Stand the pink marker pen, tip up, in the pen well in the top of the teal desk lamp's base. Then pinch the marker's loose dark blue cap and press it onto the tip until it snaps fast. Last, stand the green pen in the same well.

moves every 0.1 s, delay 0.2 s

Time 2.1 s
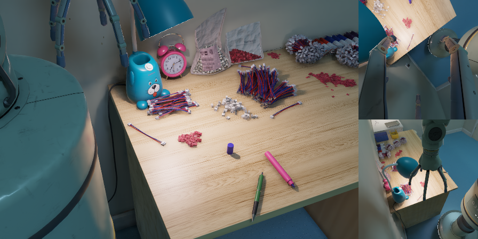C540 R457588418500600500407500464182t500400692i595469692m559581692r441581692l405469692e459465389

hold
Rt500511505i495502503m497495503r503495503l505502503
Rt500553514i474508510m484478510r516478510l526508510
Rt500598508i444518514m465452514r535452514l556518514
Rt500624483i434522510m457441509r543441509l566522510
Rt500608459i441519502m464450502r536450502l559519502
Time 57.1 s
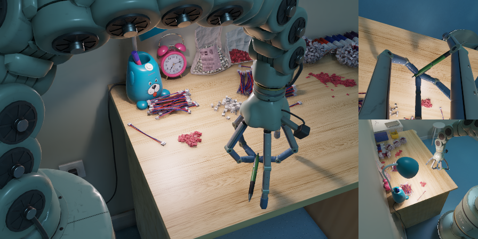C540 R540648389500600500405500531007t500489665i602467689m505507665r495507665l390464686e510538360

Ri495502501l505501501
Ri494502502l504501501
Ri482506506l518506507
Ri482506506l518506506
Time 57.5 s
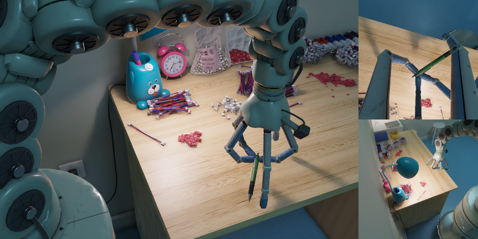C540 R540648389500600500405500531007t500489665i599468690m505507665r495507665l397467689e510538360

Ri482506505l518506506
Ri482506504l518506504
Ri485505502l518506504
Ri489504501l518506503
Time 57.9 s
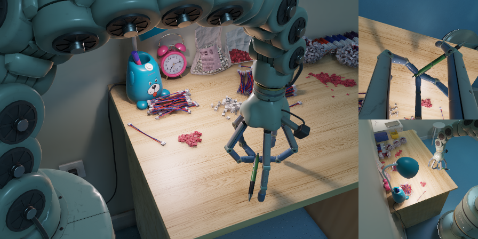C540 R540648389500600500405500531007t500489665i578475697m505507665r495507665l418473696e510539360

Ri493502500l518506502
Ri493502499l518506501
hold
hold
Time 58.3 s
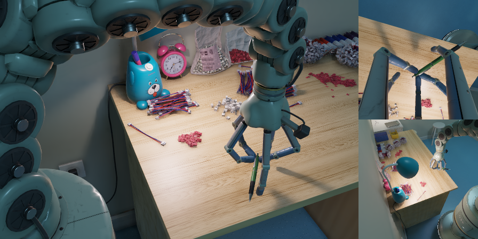C540 R540648389500600500405500531007t500489665i563480698m505507665r495507665l442481700e510538360

Ri502499498l493498497
Ri494502499l518506498
Ri492503499l518506499
Ri490503499l518506498
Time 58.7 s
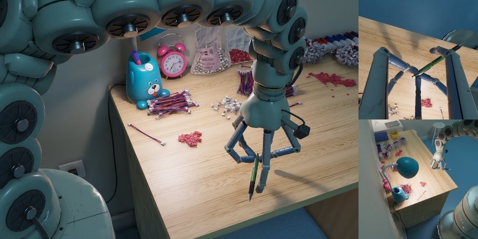C540 R540648389500600500405500531007t500489665i559481697m505507665r495507665l448483698e510538360

Ri493502498l514505497
Ri494502498l511504497
Ri494502498l510503497
Ri494502498l506502497
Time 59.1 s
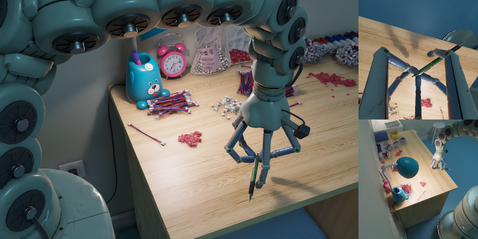C540 R540648389500600500405500531007t500489665i547485695m505507665r495507665l474491696e510538360

hold
hold
R499497501
R496494502500501499500
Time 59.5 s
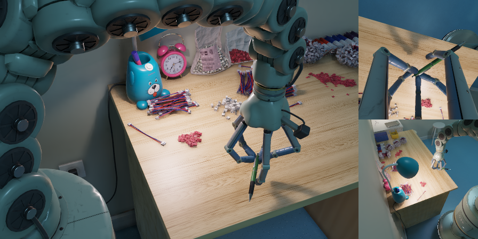C540 R540648389500600500405500531007t500489665i541487693m505507665r495507665l482494692e510538360

R487490507499503497500
R477488512499505494500
R465487519500507491500
R456487524501508489500
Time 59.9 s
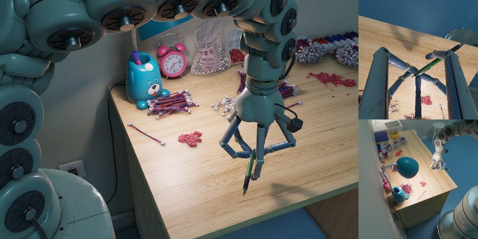C540 R537645391503600499406504534007t500489665i541487692m505507665r495507665l482494692e508536360

R449489527503509487500e450474527
R446491528504509486500e442479529
R443491528507508486500e434484530
R443492529508507485500e426489530
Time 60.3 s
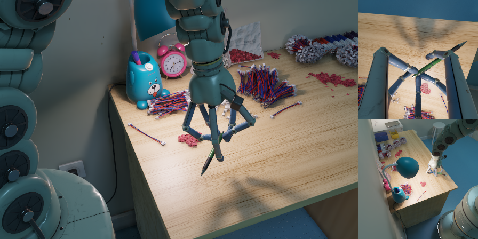C540 R519641400522597499413521544007t500489665i541487692m505507665r495507665l482494692e491525369

R444491529510506484500e416494529
R446491530512505484500e408501526
R448489529514504483500e403508518
R450487530516503483500e398517509
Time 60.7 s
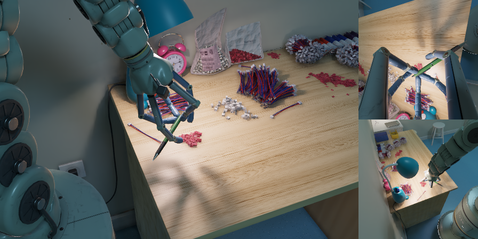C540 R498636412546589507424534556007t500489665i541487692m505507665r495507665l482494692e458520383

R453486529518502482500e396527499
R458484530519501482500e402536491
R463482529520499482500e414542484
R468481528521498482500e427545480
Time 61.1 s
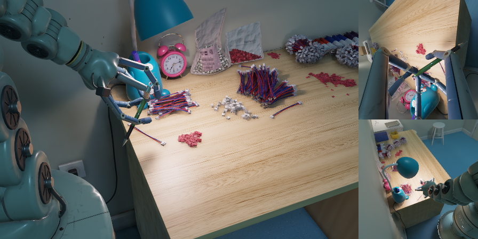C540 R479630425568570524437538567007t500489665i541487692m505507665r495507665l482494692e414527387

R473479526522497483500
R478477526522496483500
R483475525522495484500
R488473525523494484500
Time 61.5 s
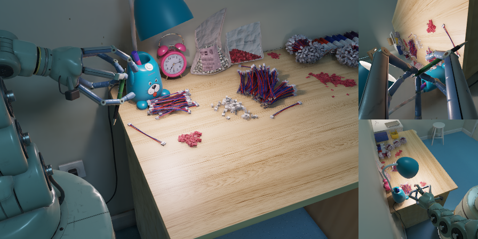C540 R467619437580541543443531576007t500489665i541487692m505507665r495507665l482494692e383545379

R493471524523493485500
R495472523523493486500
R499473523521493487500
R502478522518493489500e508517530
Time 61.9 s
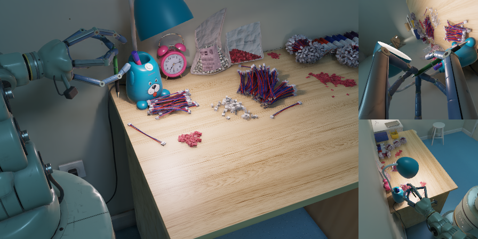C540 R462606449581506558442517580007t500489665i541487692m505507665r495507665l482494692e371566372

R508482520513494491500e513506538
R511488519508495493500e516506532
R513493516504497494500e516505524
R512496513501499495500
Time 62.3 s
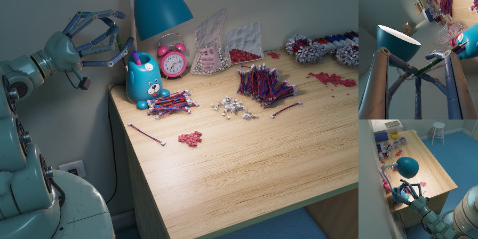C540 R463595458576482563438507578007t500489665i541487692m505507665r495507665l482494692e374574381

R509499508e511501516
R505499504499499498500e506501509
R502500502
R501501501500500499500
